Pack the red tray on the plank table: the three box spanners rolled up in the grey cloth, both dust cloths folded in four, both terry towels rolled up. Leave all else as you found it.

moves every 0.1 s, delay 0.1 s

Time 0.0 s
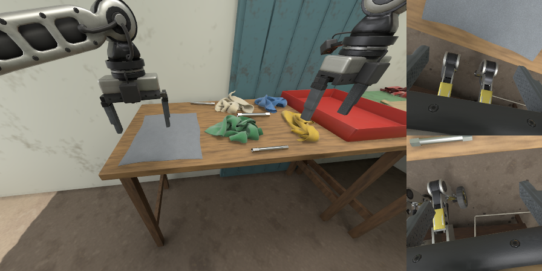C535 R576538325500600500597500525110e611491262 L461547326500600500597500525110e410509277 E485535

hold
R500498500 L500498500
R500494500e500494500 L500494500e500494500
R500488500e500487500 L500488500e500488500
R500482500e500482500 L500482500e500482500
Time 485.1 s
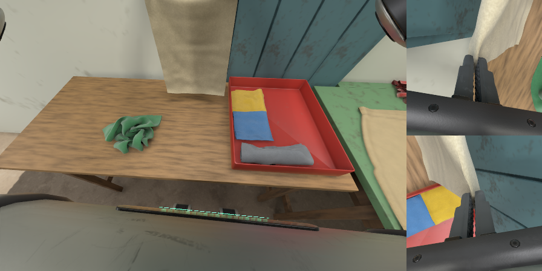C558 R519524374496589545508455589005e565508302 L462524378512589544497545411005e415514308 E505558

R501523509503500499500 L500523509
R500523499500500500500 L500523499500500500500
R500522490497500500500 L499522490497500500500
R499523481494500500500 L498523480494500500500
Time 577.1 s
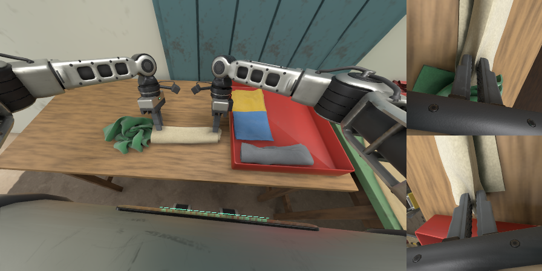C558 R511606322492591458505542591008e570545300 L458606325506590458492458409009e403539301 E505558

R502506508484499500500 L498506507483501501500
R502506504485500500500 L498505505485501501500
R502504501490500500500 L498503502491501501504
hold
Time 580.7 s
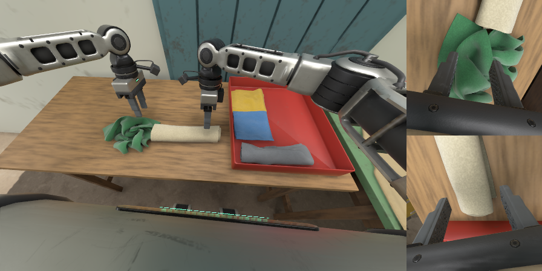C558 R502598326496597475506525597064e566539302 L441593336501598479494479402042e393530294 E505558

R482500496508500499510 L469495505511500501500
R482501496509500499500 L469496505510500501500
R482502497509500498508 L469496505508500501500
R482502497509500498500 L469498504505500501500
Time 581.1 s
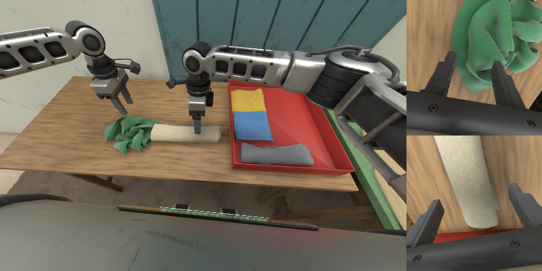C558 R495598325498599487507514599084e561537303 L430591338500600493494493400046e384528284 E505558

R482503497508500499500 L469499503502500500505
R482504497505500500500 L470500502
R482506498502500500500 L470502502
R487505499 L477502502500500500497
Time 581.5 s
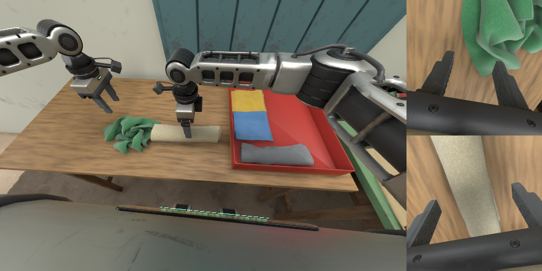C558 R487599323501600499507501600092e555537303 L415590339500600500494500400051e380528277 E505558

L489501501
hold
R500500500 L501500500500500501500
hold
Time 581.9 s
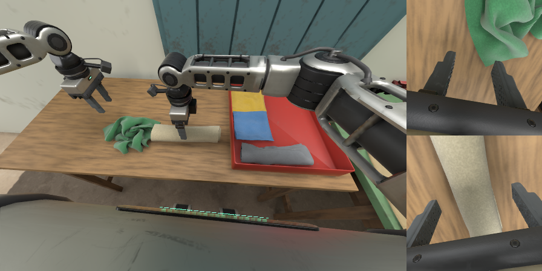C558 R483600323501600500507500600092e552538303 L409591340500600500494500400048e378528275 E505558

L500500500
hold
hold
R500513498500498500497
R500526496500497500500
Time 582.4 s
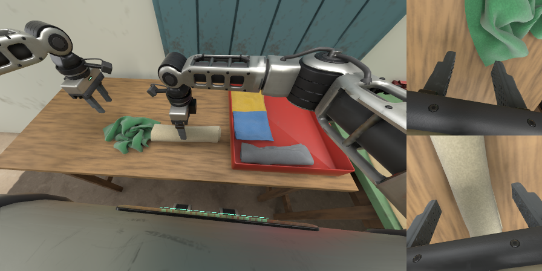C558 R483600323501600500507500600092e552538303 L409591340499600500494500400048e379528275 E505558

R500532496e498513497
R499529498500499501497
R500518500
R500506501501500500497
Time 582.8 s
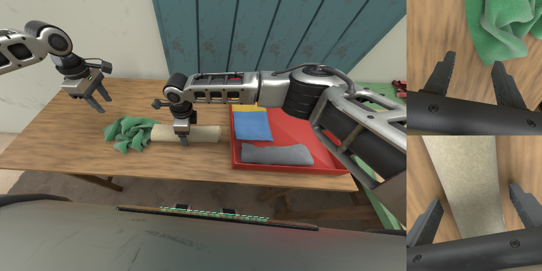C558 R483612322500600500504500600086e551543302 L409591340499600500494500400048e379528275 E505558

hold
R500500500500500500497
hold
R500500500500500500497
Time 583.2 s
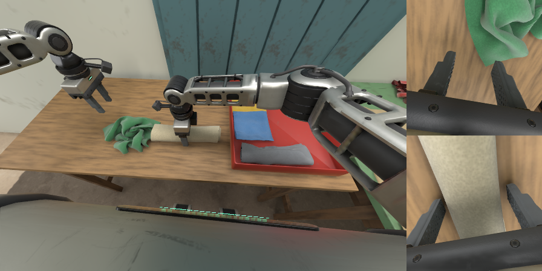C558 R483614322500600500504500600080e551544301 L409591340499600500494500400048e379528275 E505558

hold
R500500500500500500497
R500500500
R500500500500500500497
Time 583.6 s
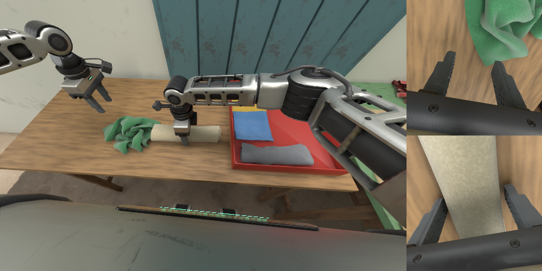C558 R483614322500600500504500600074e551544301 L409591340499600500494500400048e379528275 E505558

hold
R500500500500500500497
hold
R500500500500500500497
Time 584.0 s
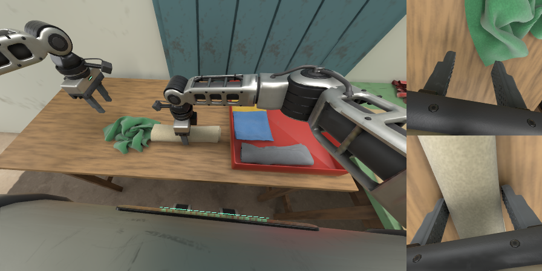C558 R483614322500600500504500600068e551544301 L409591340499600500494500400048e379528275 E505558

hold
R500499500500500500497
R500498500
R500497500500500500497
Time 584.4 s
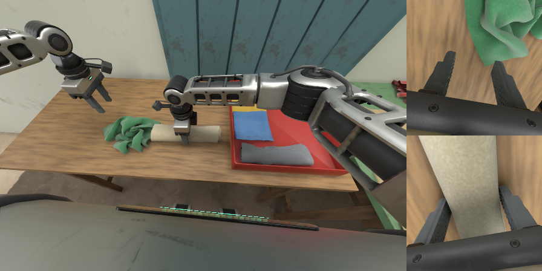C558 R483613322500600500504500600062e551544301 L409591340499600500494500400048e379528275 E505558

R500497500
R500498500500500500497
R500498500
R500498500500500500497
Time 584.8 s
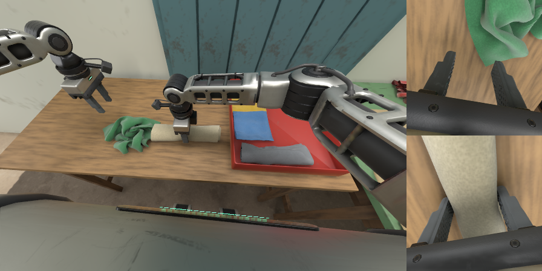C558 R483612322500600500504500600056e551544302 L409591340499600500494500400048e379528275 E505558

R500498500
R500499500500500500497
hold
R500500500500500500497
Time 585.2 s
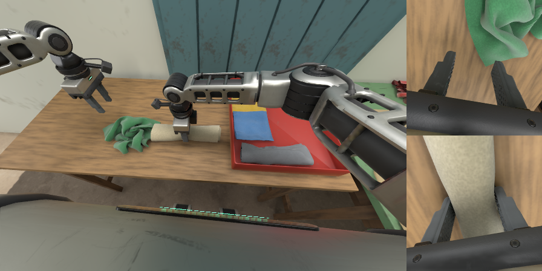C558 R483612322500600500504500600050e551543302 L409591340499600500494500400048e379528275 E505558

hold
R500500500500500500497
hold
R500500500500500500497
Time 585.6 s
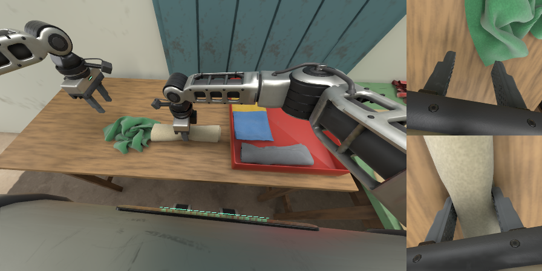C558 R483612322500600500504500600044e551543302 L409591340499600500494500400048e379528275 E505558

hold
R500501500500500500497
hold
R501500500500500500497
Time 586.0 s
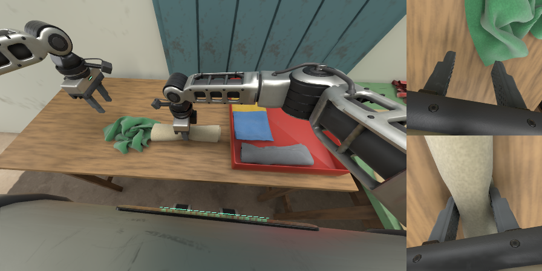C558 R483612322500600500504500600039e551543302 L409591340499600500494500400048e379528275 E505558

hold
R500500500500500500497
hold
R500501500500500500497
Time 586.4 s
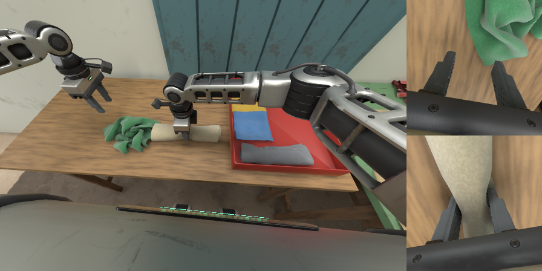C558 R483612322500600500504500600033e551543302 L409591340499600500494500400048e379528275 E505558

hold
R500501500500500500497
hold
R500501500500500500497
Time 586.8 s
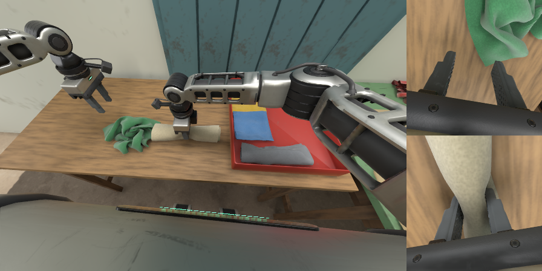C558 R483612322500600500504500600028e551543302 L409591340499600500494500400048e379528275 E505558

hold
R500501500500500500497
hold
R500501500499500500497
hold
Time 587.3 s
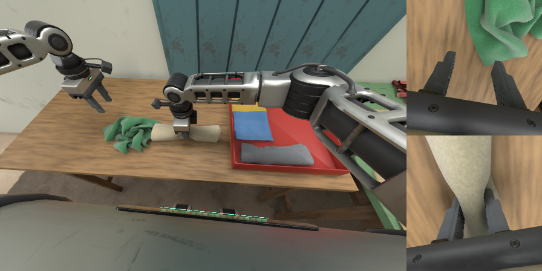C558 R483612322500600500504500600024e551543302 L409591340499600500494500400048e379528275 E505558

R500501500500500500500
hold
hold
R504496500500500500497
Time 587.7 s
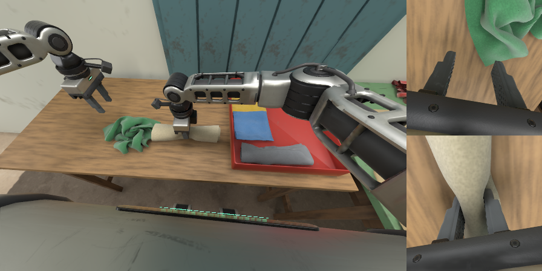C558 R483612322500600500504500600024e551543302 L409591340499600500494500400048e379528275 E505558

R508490499
R510482500500500500497
R509474501
R506466501500500500497
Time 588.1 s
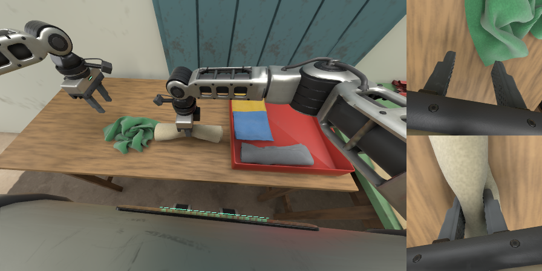C558 R486606322500600500504500600023e555541302 L409591340499600500494500400048e379528275 E505558

R504462502
R503459503499500499497e503476503
R503462503
R501476502500500500497
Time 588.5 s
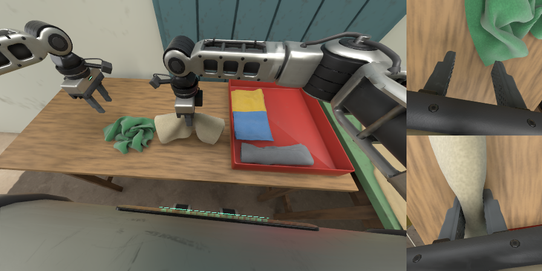C558 R488590323500600500504500600022e557533304 L409591340499600500494500400048e379528275 E505558

R500492500
R500499500500500500497
hold
R500500500
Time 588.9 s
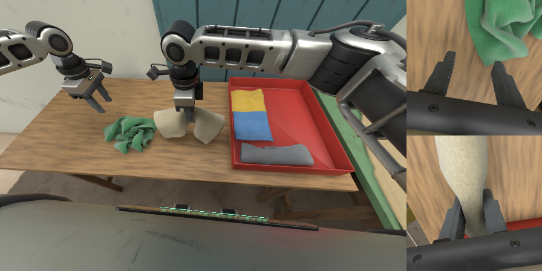C558 R488586323500600500504500600022e558530304 L409591340499600500494500400048e379528275 E505558

hold
hold
hold
hold
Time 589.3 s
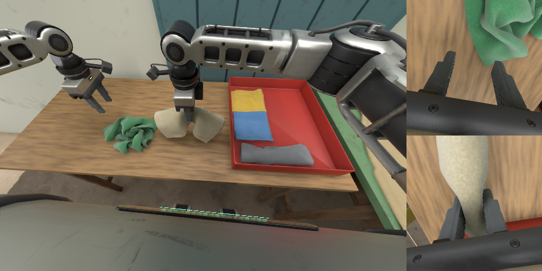C558 R488586323500600500504500600022e558530304 L409591340499600500494500400048e379528275 E505558

hold
hold
hold
hold
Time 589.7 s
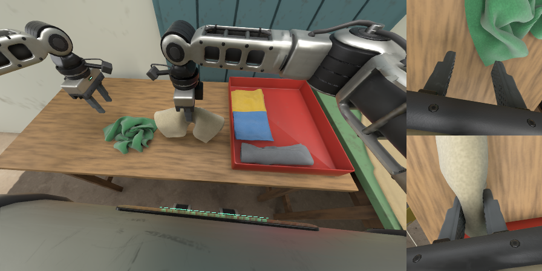C558 R488586323500600500504500600022e558530304 L409591340499600500494500400048e379528275 E505558

hold
hold
hold
hold
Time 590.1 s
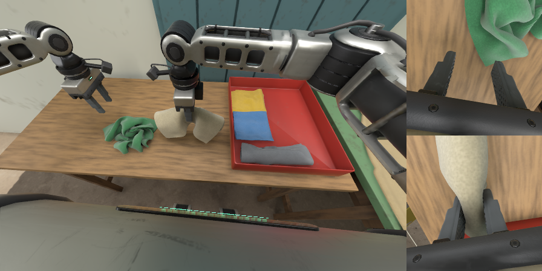C558 R488586323500600500504500600022e558530304 L409591340499600500494500400048e379528275 E505558

hold
hold
R502483502
R505466505
R512460507500496500500
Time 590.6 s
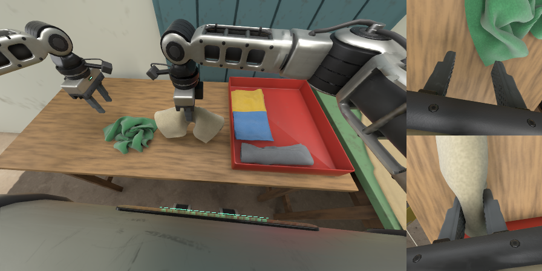C558 R489584323500600500504500600022e558529304 L409591340499600500494500400048e379528275 E505558

R520464508499491500500
R530472512499487500500
R538480515500484500500
R544488517500482500497e532492494
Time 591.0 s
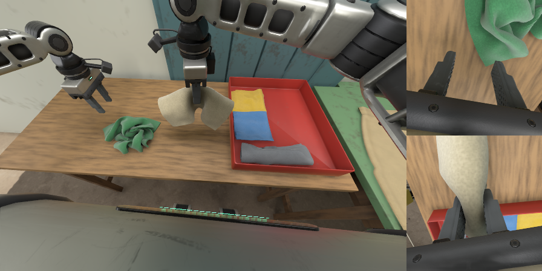C558 R497568327500600500493500600022e565522303 L409591340499600500494500400048e379528275 E505558

R545494516500482499500
R538498514500485499497
R529500511500488500497
R525500509500490500497
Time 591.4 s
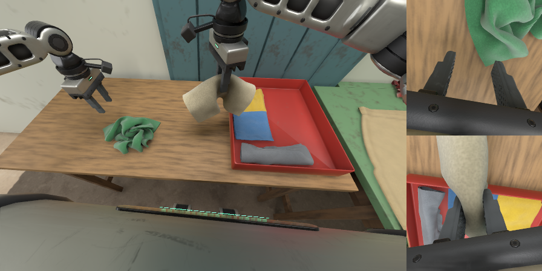C558 R515565334500600500468500595022e578520300 L409591340499600500494500400048e379528275 E505558

R524500509500490499497
R524500509500490499497
R524500508500489500497
R524500508500489500500
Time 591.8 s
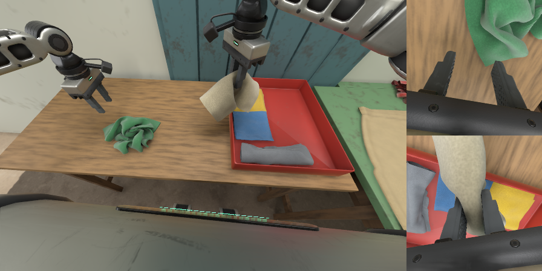C558 R525565337501600500454500589019e584521298 L409591340499600500494500400048e379528275 E505558

R524500508500489500497
R523501508500489500500
R523501508500489500497
R524501508500489500500
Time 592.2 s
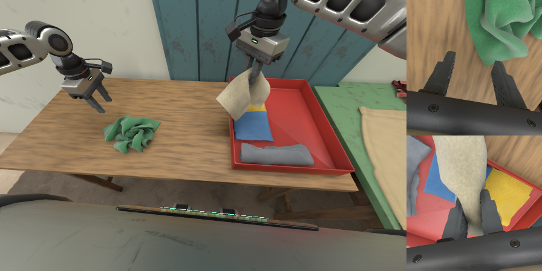C558 R535565341500600500440500580017e590522295 L409591340499600500494500400048e379528275 E505558

R524502507500489500497
R524503506500488499500e510498494
R523503506500487499497e510497493
R522503507500487500500 Le500499500
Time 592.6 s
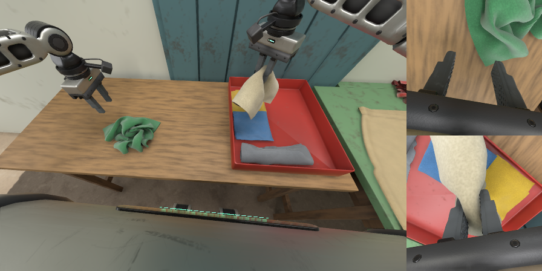C558 R546566344501600500427501569016e595522292 L409591340499600500494500400048e379528275 E505558

R523504507500488500497
R522505506501488500500
R521508505500487500497
R520507505500487500500
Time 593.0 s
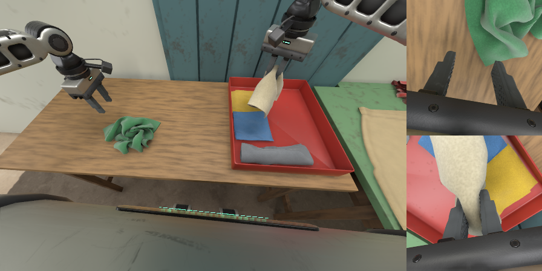C558 R555568347500600500416500554015e599522290 L409591340499600500494500400048e379528275 E505558

R521507504500487500497
R520508504500488500500
R518510504500489500500
R517511503500489500497
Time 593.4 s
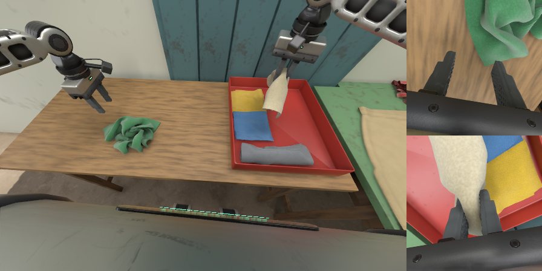C558 R564571348500600500407500538015e602523287 L409591340499600500494500400048e379528275 E505558

R518512503500488500500
R523518502500486499500
R526524502500486500500
R525528501501489502497
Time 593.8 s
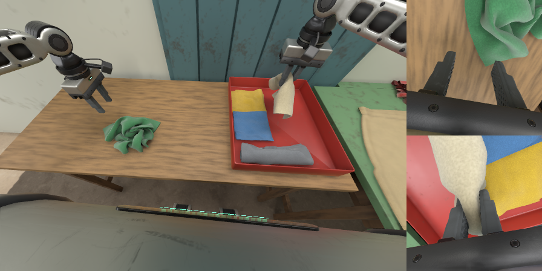C558 R572577350500600500402500521015e604526285 L409591340499600500494500400048e379528275 E505558

R523527501501494504500
R523524499500497504500
R524521498500499504500
R526520498501500504497
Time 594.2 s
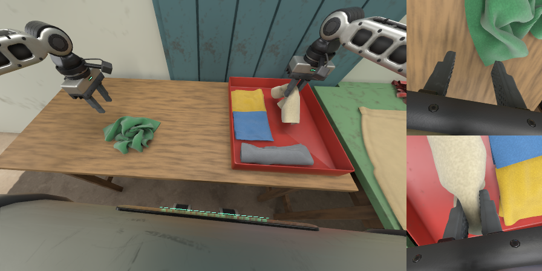C558 R582589350496600500401496510015e608531281 L409591340499600500494500400048e379528275 E505558

R528520499501500503500
R528519499
R527518498
R527518498500500499500
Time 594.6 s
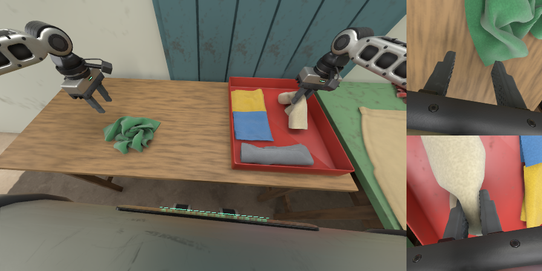C558 R594597349492600501401492510015e611535278 L409591340499600500494500400048e379528275 E505558

R527518498500500498500
R525516499500500497500
R522515498500500496500
R515513499500500495500
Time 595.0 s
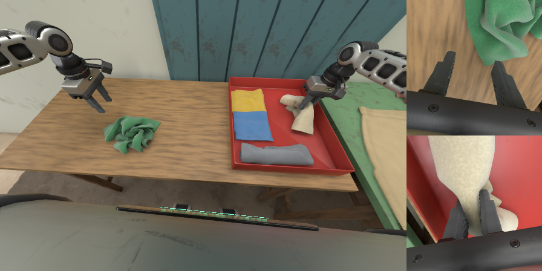C558 R605605348494600501401494510015e611538277 L409591340499600500494500400048e379528275 E505558

R509510500500500495500
R504505500
hold
hold
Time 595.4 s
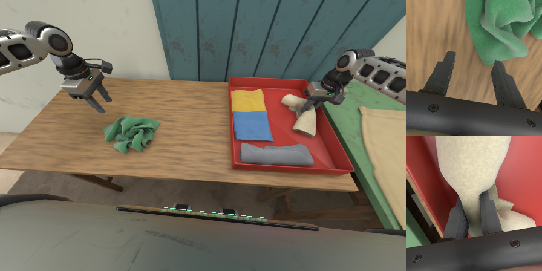C558 R610609348500600501401500510015e611539277 L409591340499600500494500400048e379528275 E505558

R500501500
hold
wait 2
R497502500499499495500e498496503
R493504499498499491500
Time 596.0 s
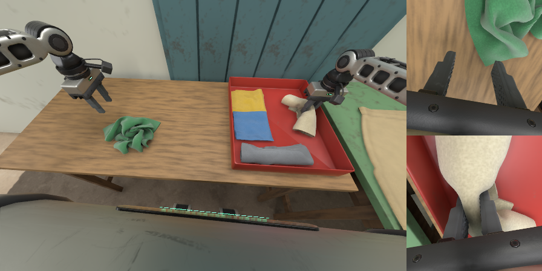C558 R610609348500600501401500510015e610539277 L409591340499600500494500400048e379528275 E505558

R489504500499500489500
R487503501499500489500
R486503501499500489500
R485504501499500488500
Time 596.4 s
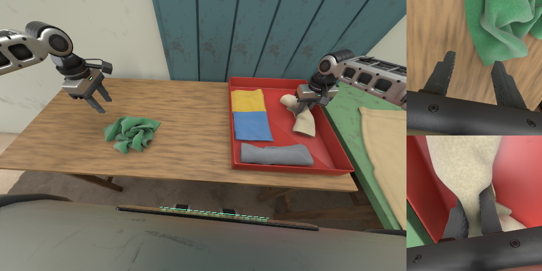C558 R605610348516599499402516510015e609538279 L409591340499600500494500400048e379528275 E505558

R486504501499500489500
R487503500499500491500
R492502500500500495500
L500500500
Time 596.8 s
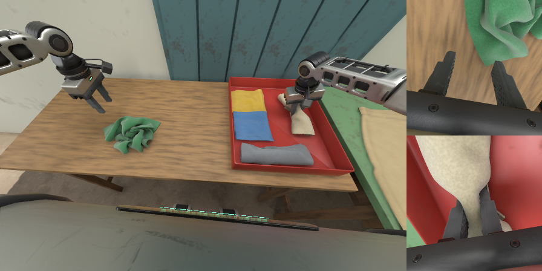C558 R600610348531595498405531510015e605538283 L409591340499600500494500400048e379528275 E505558

hold
hold
R500500500500500500500
hold
hold
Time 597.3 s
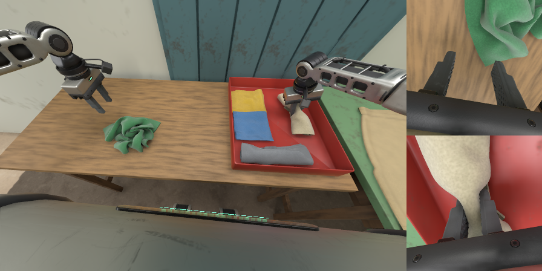C558 R600610348532595498406532510015e604538284 L409591340499600500494500400048e379528275 E505558

hold
R500500500500500500500
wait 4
R500501500500500500540
R500501500500500500540
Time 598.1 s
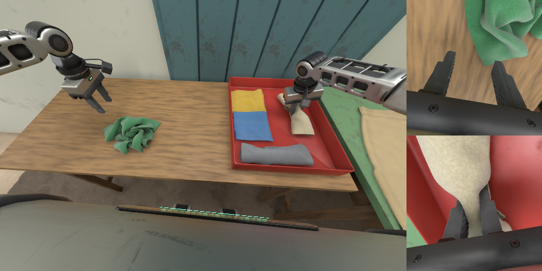C558 R600610348532595498406532510015e604538284 L409591340499600500494500400048e379528275 E505558

R500501500500500500540
R500500500500500500514
hold
hold
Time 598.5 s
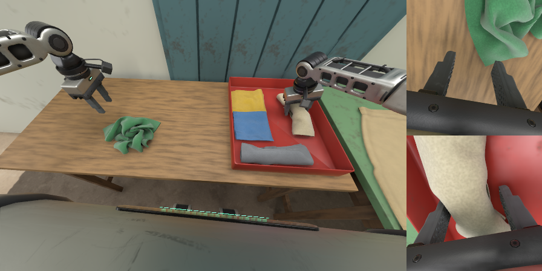C558 R600610348532595498406532510062e604538283 L409591340499600500494500400048e379528275 E505558

R499494501500500503504
R496484501500500507500
R495478500500501509500
R495478498501504509500
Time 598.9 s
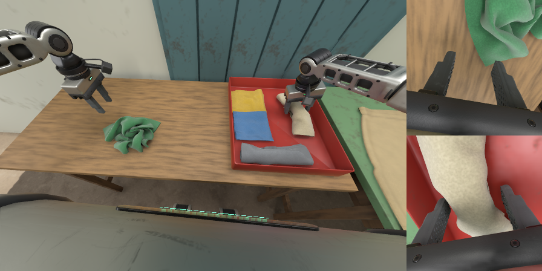C558 R599607348527596498404527510066e605537283 L409591340499600500494500400048e379528275 E505558

R497479497502506508500
R497479497502507507500
R496479497501508506500
R493478496501508506500
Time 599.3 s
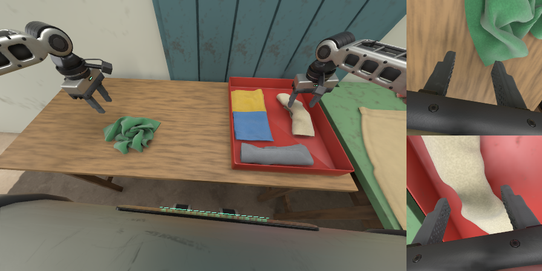C558 R597598347516599499403515518066e609534280 L409591340499600500494500400048e379528275 E505558

R491477495501509506500
R491477494501510506500
R489479494501510505503
R485482494501510505500
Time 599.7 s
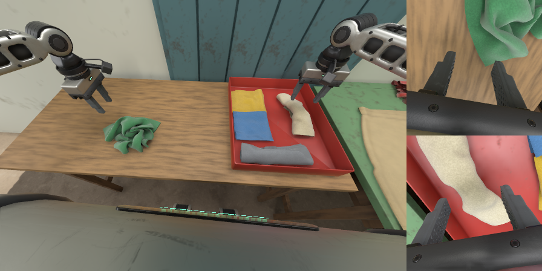C558 R594588345507600499405507531066e612531277 L409591340499600500494500400048e379528275 E505558

R483485493500510504496
R482486492500510504495
R486489494500508503495e502494498
R493494497500504501500
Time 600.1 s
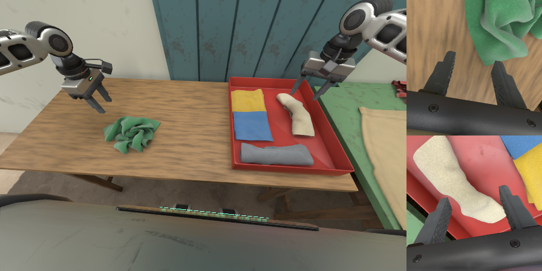C558 R588582343501600500410501543062e613530276 L409591340499600500494500400048e379528275 E505558

hold
hold
hold
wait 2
R483500498499506502503 L499501498500497500500
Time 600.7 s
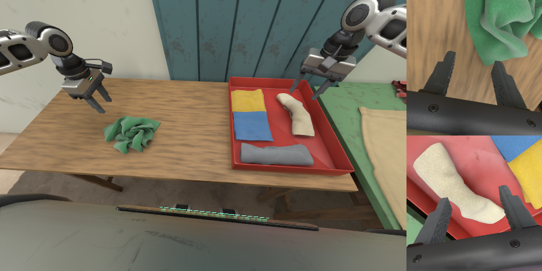C558 R585580342500600500412500548062e613528275 L409591340499600500494500400048e379528275 E505558

R465499497499512503496 L498501497500495500500
R457499496499514503495 L497502496500494500500
R458500496499514504500 L497502496500494500503
R458501497498514504496 L498502496500494500500
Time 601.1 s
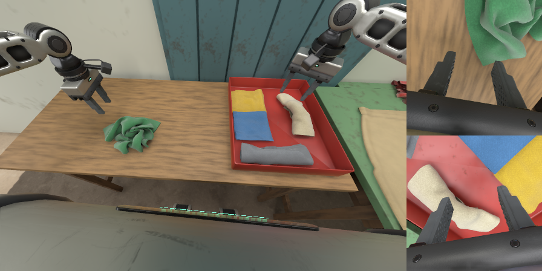C558 R574579341496600499419498559060e611529278 L409592339499600500500500400048e378528274 E505558

R457501497498514504500e487502513 L498502496500494500495
R457501497499514504500e487500513 L497502496500494500500
R458502497499514504496 L497502495500493500500
R458502497498515504500 L498501496500493499500
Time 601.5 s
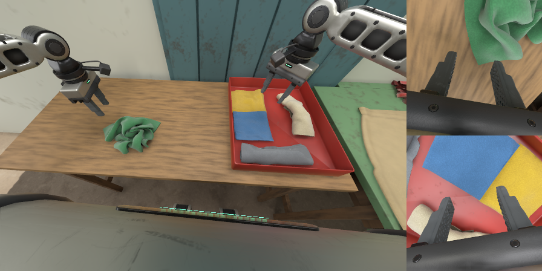C558 R558580340491600498432495573056e606530284 L408592337499600500508500400045e377528272 E505558

R458503498499515504500 L498502496500494499500
R458504498499514504500 L497502496500494500500
R458504498499514504496 L497502496500494500500
R458504498498514504500 L498502496500494500500
